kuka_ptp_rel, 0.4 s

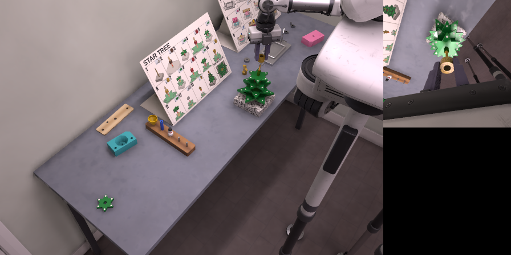R joints 105 106 -79 128 -65 91 72, 511 -209 1052, -7 7 -99, -75 -67 0, 25. Torso joints 684. Base. Camera 113 850 1948, 36 -53 -77, -83 -56 -1

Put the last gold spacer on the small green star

PTP_REL {A1 -0.05, A2 -0.44, A3 -0.99, A4 0.58, A5 -0.94, A6 -0.68, A7 0.28}
GRIP(0.0)
